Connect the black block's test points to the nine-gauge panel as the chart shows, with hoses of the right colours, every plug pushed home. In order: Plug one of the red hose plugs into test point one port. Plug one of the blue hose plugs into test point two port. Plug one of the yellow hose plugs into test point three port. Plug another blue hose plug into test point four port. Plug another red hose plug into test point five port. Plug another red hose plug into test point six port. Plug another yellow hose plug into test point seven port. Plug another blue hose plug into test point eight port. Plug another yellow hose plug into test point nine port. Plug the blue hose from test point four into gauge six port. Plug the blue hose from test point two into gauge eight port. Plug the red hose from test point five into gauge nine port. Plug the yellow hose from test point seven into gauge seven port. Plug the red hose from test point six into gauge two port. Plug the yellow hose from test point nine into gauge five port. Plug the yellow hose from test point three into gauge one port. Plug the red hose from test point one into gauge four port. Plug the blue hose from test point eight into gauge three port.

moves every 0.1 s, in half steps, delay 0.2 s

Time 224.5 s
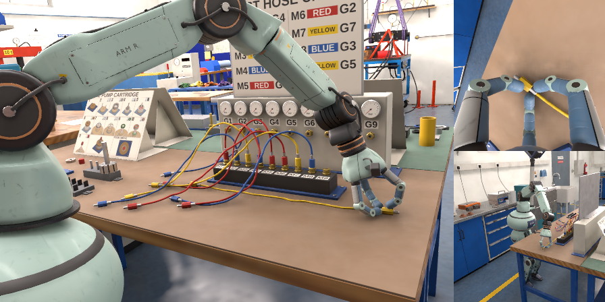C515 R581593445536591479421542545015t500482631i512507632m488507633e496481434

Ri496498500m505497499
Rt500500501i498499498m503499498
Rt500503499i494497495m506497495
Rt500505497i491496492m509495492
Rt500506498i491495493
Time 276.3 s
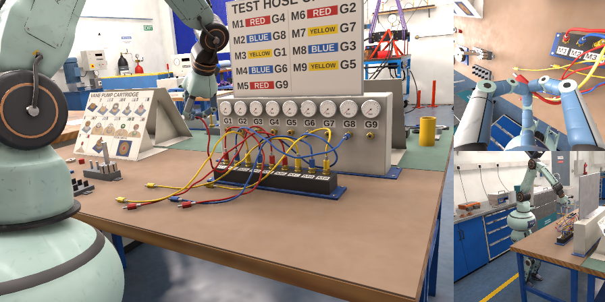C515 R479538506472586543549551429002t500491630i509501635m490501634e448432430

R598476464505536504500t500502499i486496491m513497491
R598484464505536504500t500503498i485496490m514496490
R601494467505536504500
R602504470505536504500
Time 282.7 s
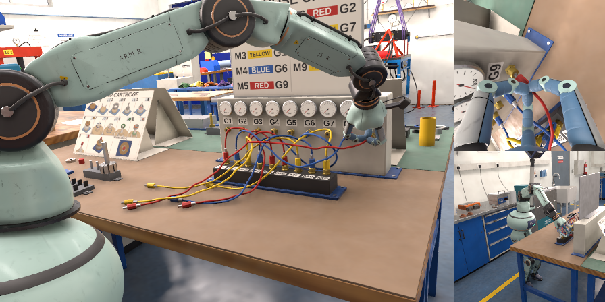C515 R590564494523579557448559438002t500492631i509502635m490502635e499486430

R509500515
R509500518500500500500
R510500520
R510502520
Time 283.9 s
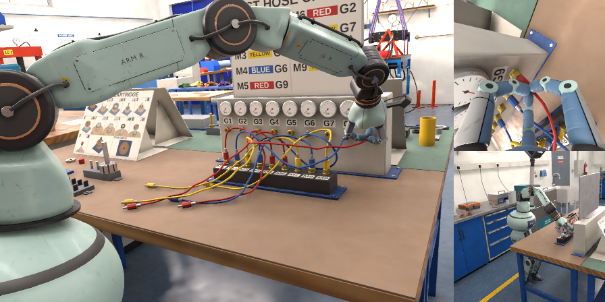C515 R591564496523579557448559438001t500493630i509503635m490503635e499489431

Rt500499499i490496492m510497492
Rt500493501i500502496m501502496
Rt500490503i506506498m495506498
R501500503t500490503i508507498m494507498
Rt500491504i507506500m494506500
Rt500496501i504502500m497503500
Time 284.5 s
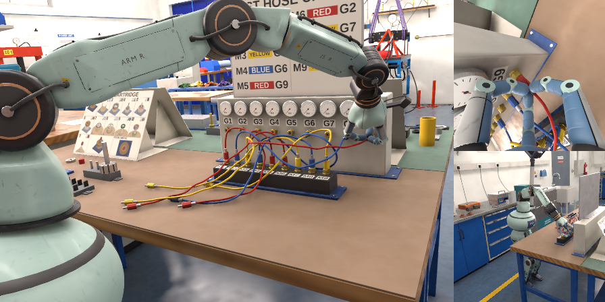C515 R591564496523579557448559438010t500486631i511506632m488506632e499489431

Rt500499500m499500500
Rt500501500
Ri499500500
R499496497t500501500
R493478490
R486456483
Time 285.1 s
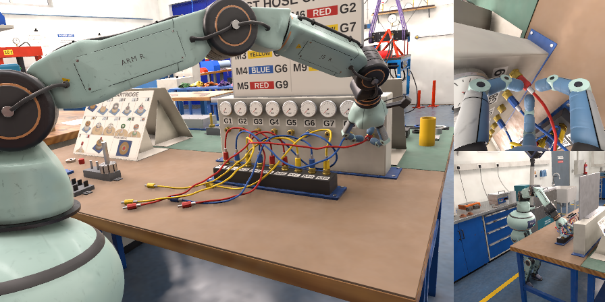C515 R591564496523579557448559438021t500481633i516509632m484509632e499489431

R470436475500494500500
R452428475498486499500
R431438488496480498500
R414454500496476498500
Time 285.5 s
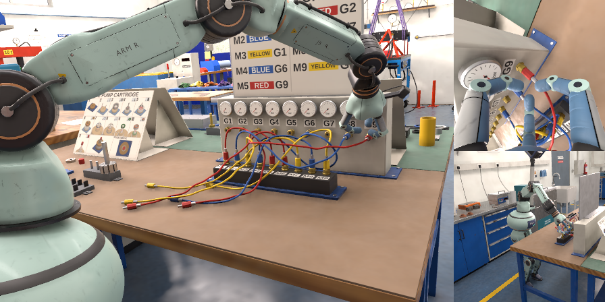C515 R587553492522579558450560437021t500482633i516509632m484509632e494473428

R404466508497472497500
R402470507495470496500
R402470507495468497500
R404470508495466497500
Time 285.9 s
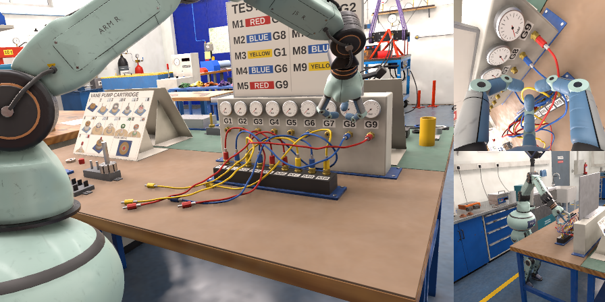C515 R568544492514579559465560428021t500482633i516509632m484509632e483456428

R405474511495464497500
R402478512496462498500
R404484513496464498500
R401490514495464496500
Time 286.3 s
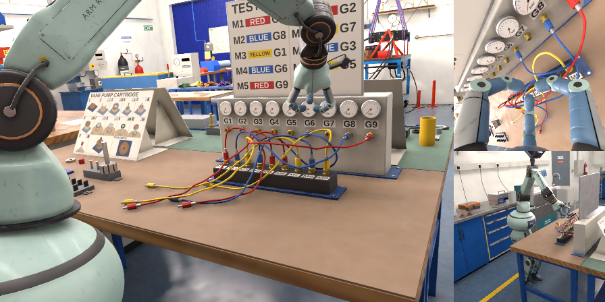C515 R547538494502581558486558420021t500482633i516509632m484509632e473446428

R403498515495462496500
R407506516495462497500
R408514517495464497500
R409520520495464496500
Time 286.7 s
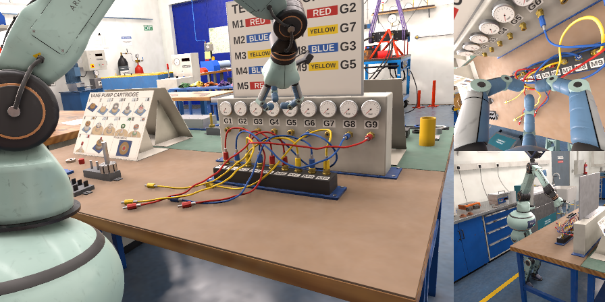C515 R525536497489583555510555417021t500482633i516509632m484509632e464440428

R413524521497464497500
R413532521497464497500
R415536522495466496500
R415540522495464496500
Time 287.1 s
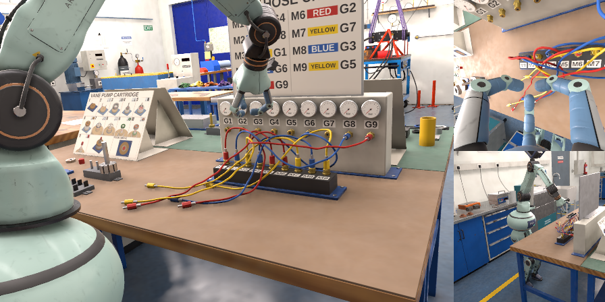C515 R505541501478585548534552422021t500482633i516509632m484509632e459438432

R413544521495464496500
R413546521495466496500
R412544523497466497500
R409544524496466498500
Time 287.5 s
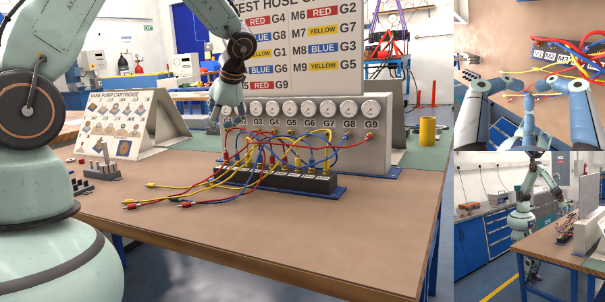C515 R486550506470588538555548432021t500482633i516509632m484509632e455439438

R409544524497468497500
R408546523497470497500
R411548525497472497500
R418550526497474497500
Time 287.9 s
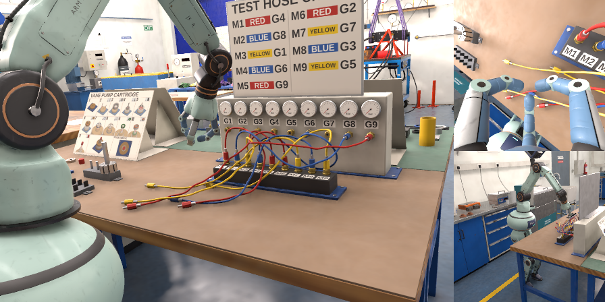C515 R466560511465590527572545447021t500482633i516509632m484509632e451442446

R427554524497476497500
R440556521499480497500
R453556516498488499500
R466548511500496500500
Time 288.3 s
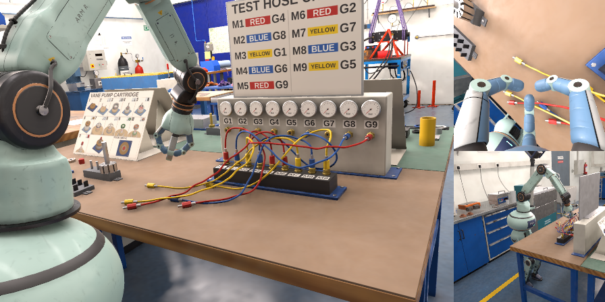C515 R449572516463591518582541461021t500482633i516509632m484509632e447449456

R482528505
hold
hold
hold
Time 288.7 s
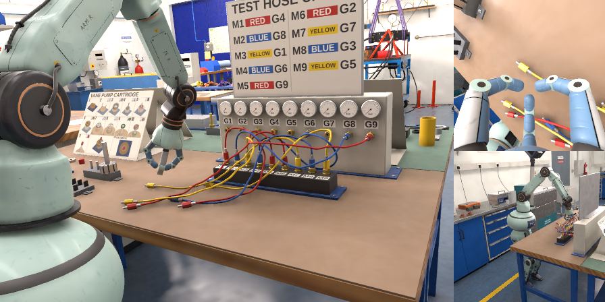C515 R442580518463591516584541464021t500482633i516509632m484509632e446452460

R488516508500498500500
R474534512500494500500
R471542515500494500500
R475540515500496500500
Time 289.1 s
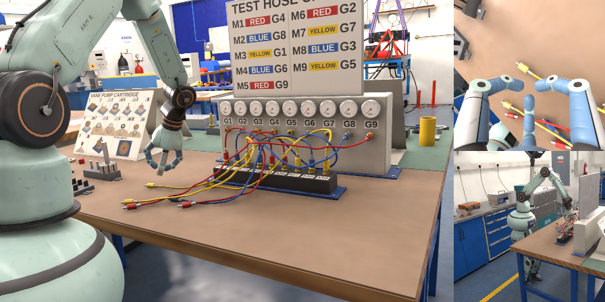C515 R441582519462591516584541465021t500482633i516509632m484509632e446455463

R482534509500496500500
R489530506
R497526503
R500524500
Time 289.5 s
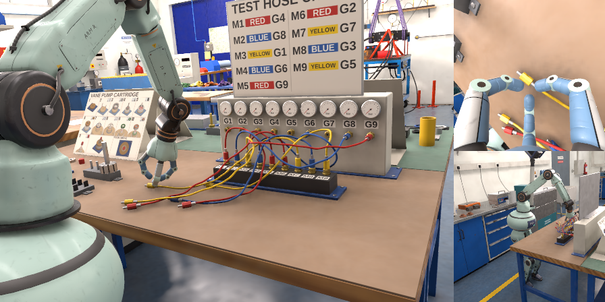C515 R436591521462591514585541468021t500482633i516509632m484509632e445461468

R501514498
R501512498
hold
hold
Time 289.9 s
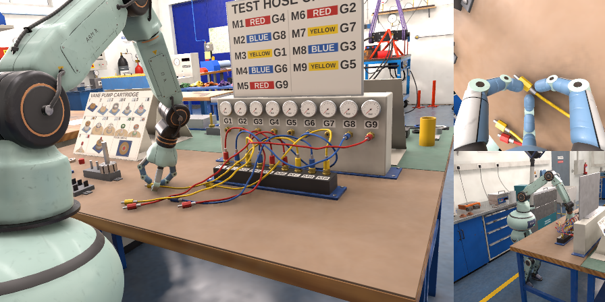C515 R436593521462591515585541468021t500481631i516509632m484509632e445462469

Rt500503502i496497500m504498500
hold
Ri496497500m504498500
Ri496498500m504498500
Ri496498500m504498500
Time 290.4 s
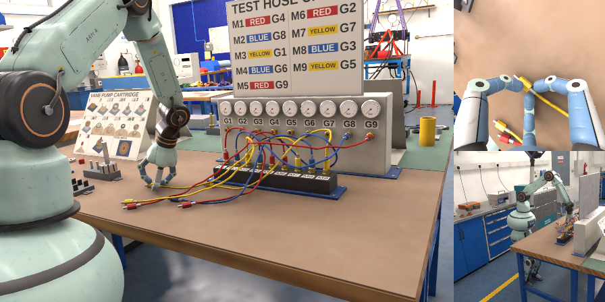C515 R435593521461591515585541468016t500481631i513507632m487508632e445462469

Ri496498500m504498500
Rt500499501i499500500m501500500
Rt500501500i496498497m503498497
Rt500504498i493496494m506496494
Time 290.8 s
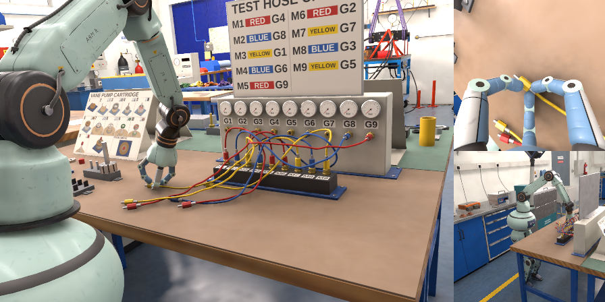C515 R436593521461591515585541468012t500481632i510506633m490506633e446462469

Rt500507498i490495493m509495493
R500506500
R498496499t500505499
R498484499i491496493
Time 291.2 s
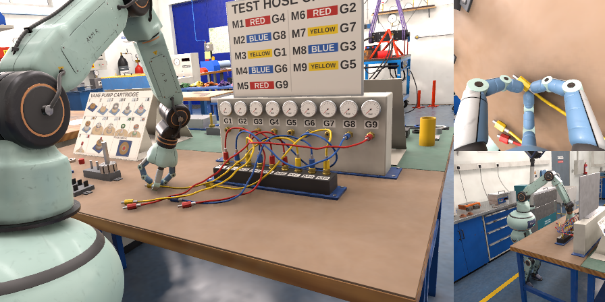C515 R436594521462591515585541468010t500483629i510505633m490505632e446463469

R498468499
R500460500
R500460500
R500462500m509498494
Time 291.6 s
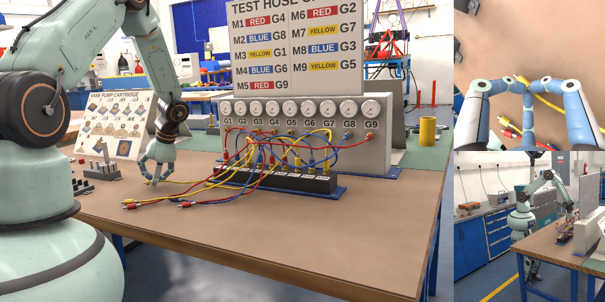C515 R435588521462591515585541468007t500485629i510503632m490503632e444458466

R498476499t500501501
hold
hold
Rt500501500
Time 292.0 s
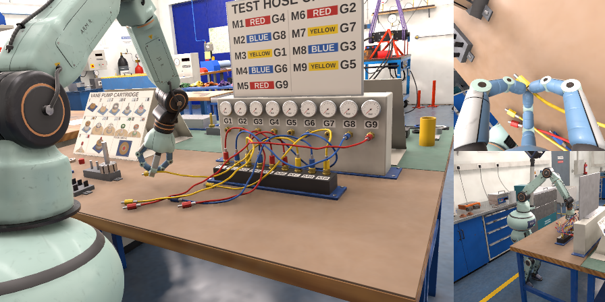C515 R435583521462591515585541468007t500486629i510503632m490503632e443455464

hold
Ri491498494
R503478499500502500500t500503500i489496494m510496494
R505448498502506501500
R511422494501514503500m511496493
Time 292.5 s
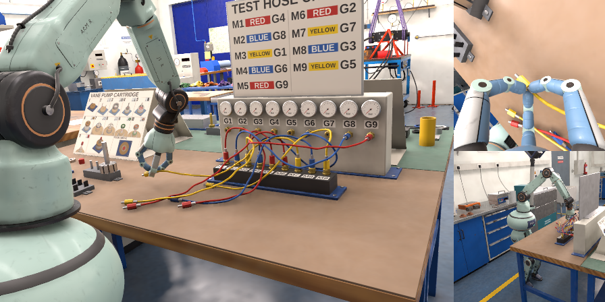C515 R435582521462591514585541467007t500486629i510503632m490503632e443454463

R519406491503520503500t500503499i489496492
R532402488503524503500t500503499i488496492m512496492
R542404486502528505500
R557414482501532507500t500502500
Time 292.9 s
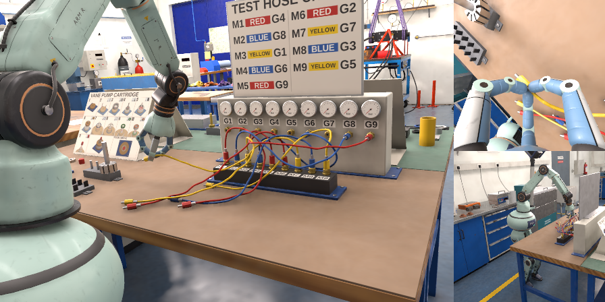C515 R439565520462590521580543459005t500488629i509502633m490502633e441442451

R569424479504532506500
R575436475504532506500m513497492
R578444474504534506500i487497492
R580454475504536506500
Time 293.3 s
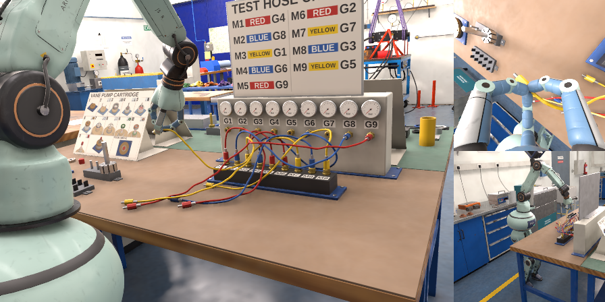C515 R452546516465588532566548442003t500490628i509501633m490502633e442434437

R584460475504536506500t500501500
R584468475504534506500
R582476476502534505500m513497492
R583482479502536505500
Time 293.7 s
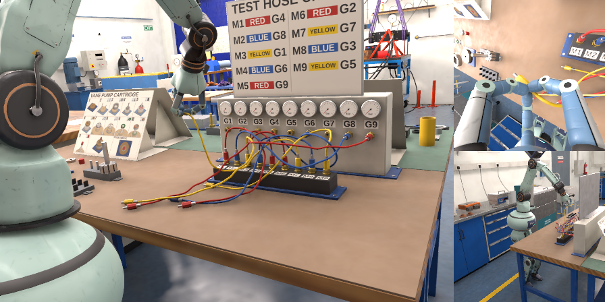C515 R470536511470585544546553429003t500490629i509501633m490501633e444431430

R584488480505536504500t500502500
R586494480505536504500
R588498481504536506500i487496491
R590506482504536506500m514496491
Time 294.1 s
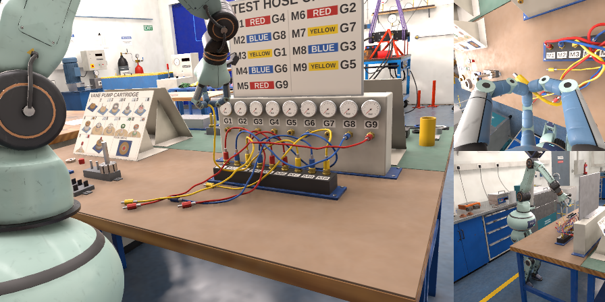C515 R489533506480582553523556421003t500490629i509501634m490501634e448431427

R593512486505536504500i486496491
R593518490505534504500
R595524491505536504500t500502499
R592532492504536506500
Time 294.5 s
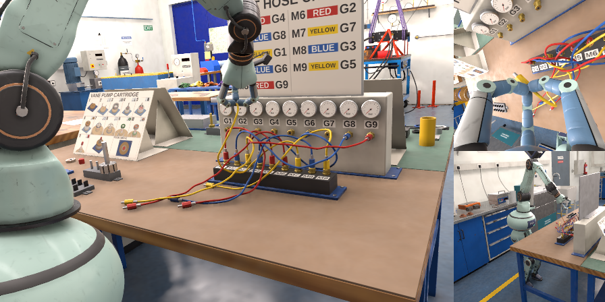C515 R509534503491580559499560420003t500490629i509501634m490501634e456435427

R589536493502536505500
R593538495503536503500
R593538495505534504500
R594538493505532504500
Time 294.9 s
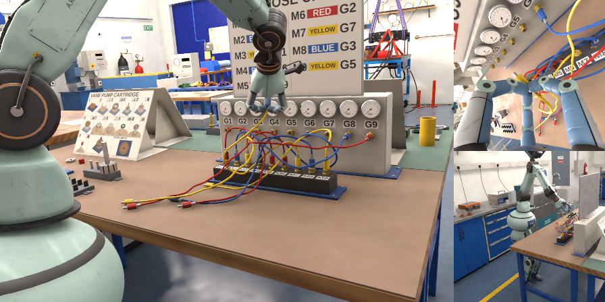C515 R530541501503578562475561425003t500490630i509501634m490501634e467442430

R594540493503532503500
R582540498504528502500
R565542508504522502500
R550544516502518501500
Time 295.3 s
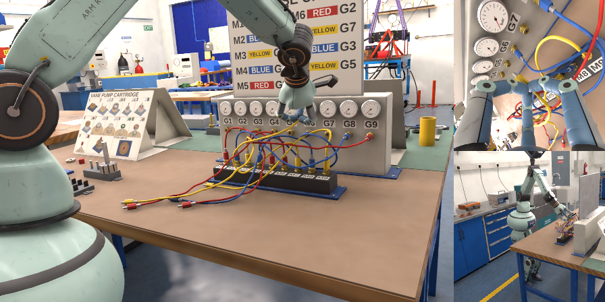C515 R550550500515577562455561435003t500490630i509501634m490501634e477452431

R535544525502514501500
R522544528
R513542528500504500500
R508530521
